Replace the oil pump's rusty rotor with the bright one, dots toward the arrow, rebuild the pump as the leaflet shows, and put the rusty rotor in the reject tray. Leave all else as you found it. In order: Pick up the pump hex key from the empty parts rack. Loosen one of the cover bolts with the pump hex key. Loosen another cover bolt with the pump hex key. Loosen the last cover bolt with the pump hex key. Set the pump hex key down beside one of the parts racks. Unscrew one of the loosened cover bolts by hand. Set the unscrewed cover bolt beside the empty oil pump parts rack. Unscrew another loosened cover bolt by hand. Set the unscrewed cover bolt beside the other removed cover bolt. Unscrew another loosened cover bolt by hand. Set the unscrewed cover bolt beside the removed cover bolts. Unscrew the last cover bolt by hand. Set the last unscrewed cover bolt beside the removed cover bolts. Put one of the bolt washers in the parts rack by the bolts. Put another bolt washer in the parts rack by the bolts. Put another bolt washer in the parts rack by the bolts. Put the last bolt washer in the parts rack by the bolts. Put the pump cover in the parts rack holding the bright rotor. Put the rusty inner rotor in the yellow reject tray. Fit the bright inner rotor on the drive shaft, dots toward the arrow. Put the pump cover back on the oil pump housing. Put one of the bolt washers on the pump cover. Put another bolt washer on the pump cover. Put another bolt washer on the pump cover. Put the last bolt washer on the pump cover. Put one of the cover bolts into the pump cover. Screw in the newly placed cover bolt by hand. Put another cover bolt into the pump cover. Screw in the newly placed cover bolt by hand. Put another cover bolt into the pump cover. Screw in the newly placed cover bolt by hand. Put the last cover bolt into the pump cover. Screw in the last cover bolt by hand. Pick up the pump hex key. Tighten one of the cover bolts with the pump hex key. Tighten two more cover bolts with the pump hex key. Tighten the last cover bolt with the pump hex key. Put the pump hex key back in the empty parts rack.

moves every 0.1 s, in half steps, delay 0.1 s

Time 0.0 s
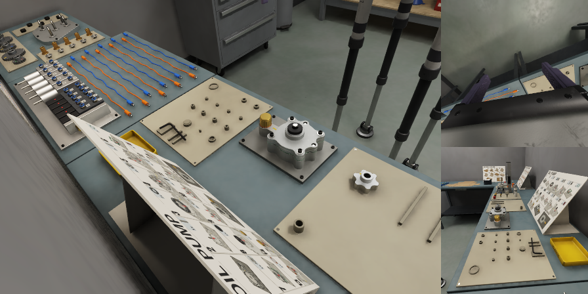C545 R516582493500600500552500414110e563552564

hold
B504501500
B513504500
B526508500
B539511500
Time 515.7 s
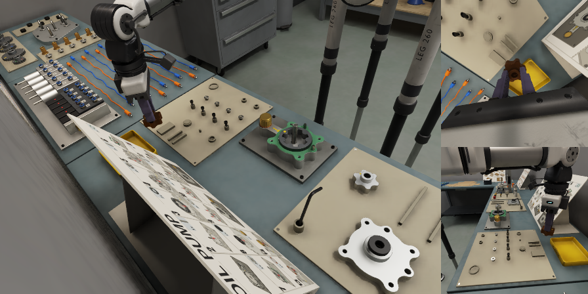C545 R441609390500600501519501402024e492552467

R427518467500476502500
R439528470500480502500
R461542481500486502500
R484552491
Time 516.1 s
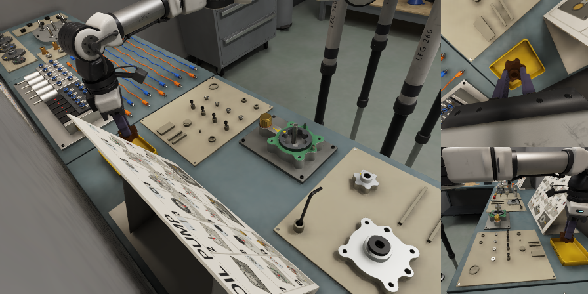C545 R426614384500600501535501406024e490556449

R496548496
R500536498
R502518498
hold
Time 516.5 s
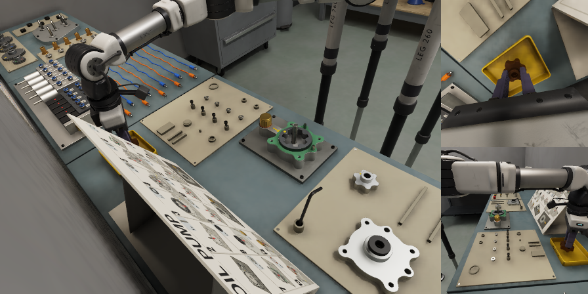C545 R425624383500600501536501407024e490562446

hold
R500498500
R500500500
R500504500
R500506502
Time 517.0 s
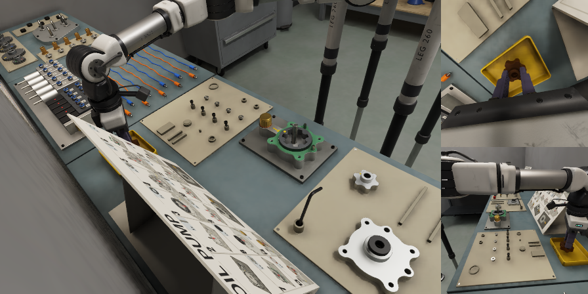C545 R425624383500600501536501407024e490562446

R500508502
R500508500
R500506500
R500504500
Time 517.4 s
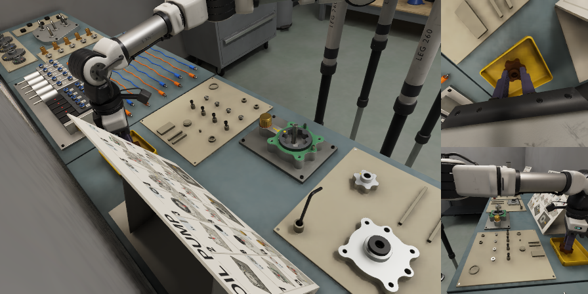C545 R425626383500600501536501407024e490563446

R500502500
R500502500
R500504498
R500504498
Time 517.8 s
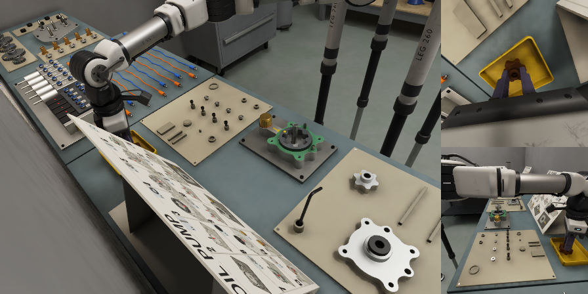C545 R425627384500600501536501407024e490564446

R500502500
R500502500
R500504500
hold
R500500500
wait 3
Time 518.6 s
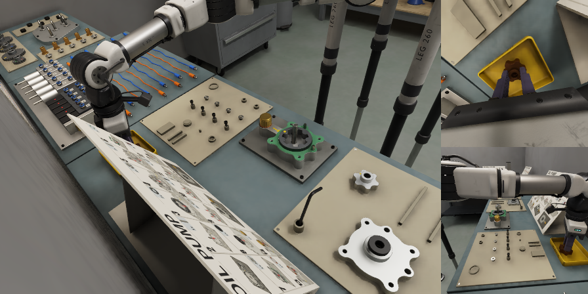C545 R425628383500600501536501407024e490564446

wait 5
R500502500500500500515
R500502500500500500512
hold
hold
hold
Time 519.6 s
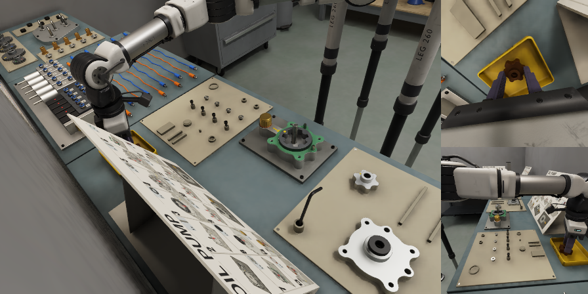C545 R425628383500600501536501407039e490564446

hold
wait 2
R500482500
R502462500500500500503
R510444502500502500500
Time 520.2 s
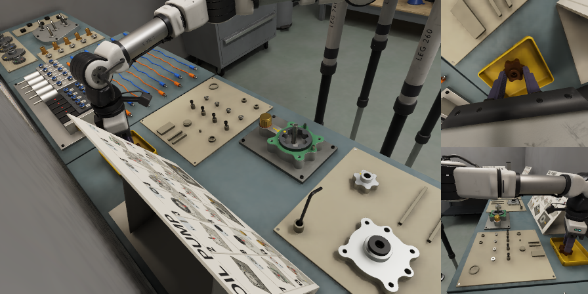C545 R425627383500600501536501407036e490564446

R522440503500506500500
R546450508500516500500
R569462514500524500503
R581470517500528498495
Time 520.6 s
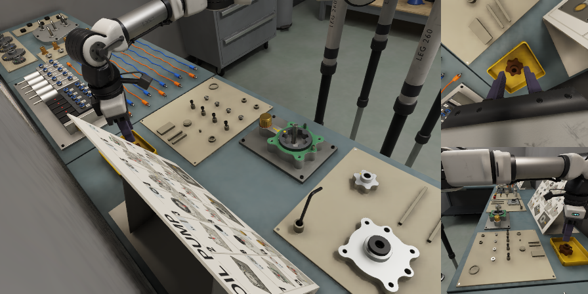C545 R431615384499600501530501405039e490557452

R585476515500530498500
R586480511500530498500
R588482505500530498505
R588488491500530498500
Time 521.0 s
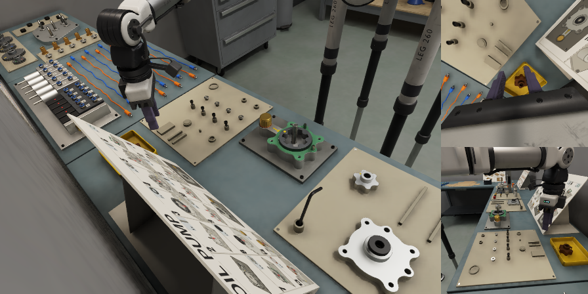C545 R448609387499600501509501400040e492552466

R589498477500530498500
R589502469500530498500
R587500469500528500500
R587500467500528500500
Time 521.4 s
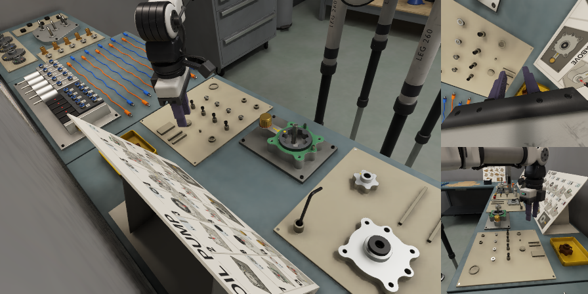C545 R468608383500600501486501401035e493549470

R589502465500528498500
R589502465500528498500
R587500467500528498500
R587500469498528500500
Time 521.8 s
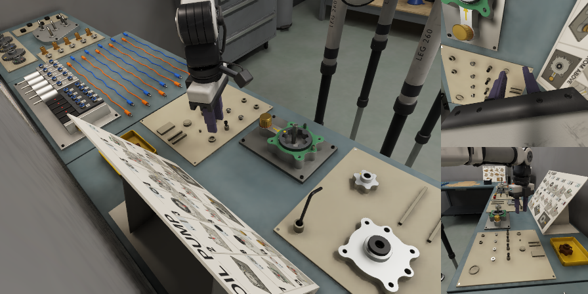C545 R487608376500600501466501406035e493546466

R585500469498528500500
R585500467500528498500
R585500465500528498500
R585502467500528500500
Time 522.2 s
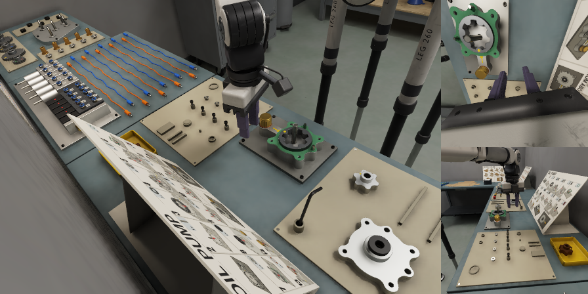C545 R506608369500600500447500415035e492543458

R587502469500530500500
R589500467500530500500
R591500467500528498500
R589500467500528498500
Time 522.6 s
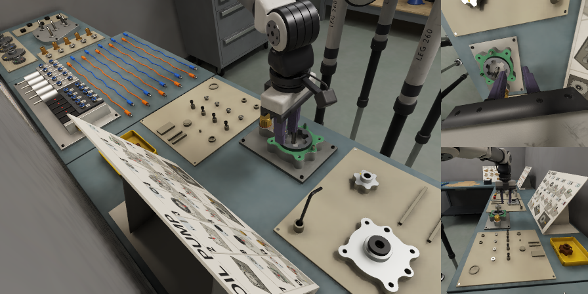C545 R525608362500600501429500429035e493540446

R585500467500528500500
R583502465500528500500
R581506465500528500500
R577518465498526500500
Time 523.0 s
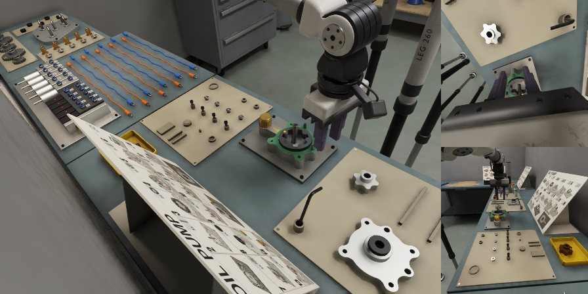C545 R544609354500600501416501446035e497537430

R571532465498524500500
R555542468500520498500
R537546475500514498500
R518544487
